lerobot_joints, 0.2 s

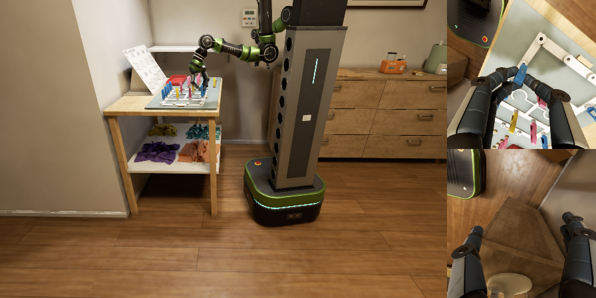R joints -23 55 20 -1 -116 4, 617 0 868, 2 -6 -100, 94 35 0, 126, tips 0 -75 146, 12 74 147, -12 74 147. L joints 91 -16 122 -10 -75 -166, 56 535 854, 1 -13 -99, -28 95 -13, 0, tips 0 9 145, 12 -13 147, -12 -4 145. Torso joints 657. Base. Camera -1268 636 1188, 87 -15 -48, -17 -99 0
{"right_j1.pos": -23.4, "right_j2.pos": 54.9, "right_j3.pos": 20.5, "right_j4.pos": -1.0, "right_j5.pos": -115.5, "right_j6.pos": 4.3, "right_grip.pos": 100, "right_thumb_x.pos": 0.0, "right_thumb_y.pos": -74.9, "right_thumb_z.pos": 145.6, "right_index_x.pos": 11.5, "right_index_y.pos": 73.6, "right_index_z.pos": 146.7, "right_middle_x.pos": -11.5, "right_middle_y.pos": 73.6, "right_middle_z.pos": 146.7, "left_j1.pos": 91.5, "left_j2.pos": -15.6, "left_j3.pos": 121.5, "left_j4.pos": -9.8, "left_j5.pos": -74.7, "left_j6.pos": -165.6, "left_grip.pos": 0, "left_thumb_x.pos": 0.0, "left_thumb_y.pos": 9.2, "left_thumb_z.pos": 144.7, "left_index_x.pos": 11.5, "left_index_y.pos": -12.7, "left_index_z.pos": 147.0, "left_middle_x.pos": -11.5, "left_middle_y.pos": -3.9, "left_middle_z.pos": 144.7, "t1.pos": 656.8, "forward.pos": 0.0, "left.pos": 0.0, "turn_left.pos": 0.0}

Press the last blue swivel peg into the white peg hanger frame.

{"right_j1.pos": -23.4, "right_j2.pos": 54.9, "right_j3.pos": 20.5, "right_j4.pos": -1.0, "right_j5.pos": -115.5, "right_j6.pos": 4.3, "right_grip.pos": 100, "right_thumb_x.pos": 0.0, "right_thumb_y.pos": -74.8, "right_thumb_z.pos": 145.6, "right_index_x.pos": 11.5, "right_index_y.pos": 73.6, "right_index_z.pos": 146.8, "right_middle_x.pos": -11.5, "right_middle_y.pos": 73.6, "right_middle_z.pos": 146.8, "left_j1.pos": 91.4, "left_j2.pos": -15.6, "left_j3.pos": 121.4, "left_j4.pos": -9.9, "left_j5.pos": -74.4, "left_j6.pos": -165.5, "left_grip.pos": 0, "left_thumb_x.pos": 0.0, "left_thumb_y.pos": 1.8, "left_thumb_z.pos": 141.6, "left_index_x.pos": 11.5, "left_index_y.pos": 0.2, "left_index_z.pos": 141.1, "left_middle_x.pos": -11.5, "left_middle_y.pos": -1.8, "left_middle_z.pos": 143.6, "t1.pos": 656.8, "forward.pos": -0.1, "left.pos": 0.0, "turn_left.pos": 0.0}
